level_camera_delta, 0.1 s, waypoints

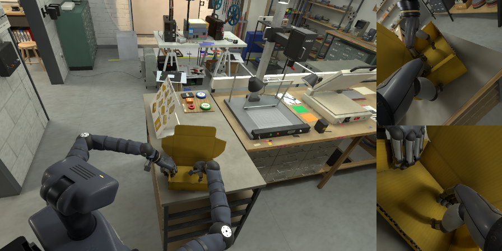R 130 983 747, 0 100 1, -31 -1 95, 43, tips 15 18 124, 21 76 125, 4 76 125, -13 77 122, -27 79 109. L -38 977 735, 8 100 0, -100 8 1, 3, tips 15 -45 120, 16 -62 125, 4 -63 125, -13 -64 121, -29 -64 109. Base. Camera 1860, 5 63 77, 100 -8 0

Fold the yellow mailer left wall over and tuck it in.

R501508499501499500504t497496501i500499499m500500500r500499500l500500500 L504502502500499501499t500501500i500500500m500500500r500499500l500500500 B500500500
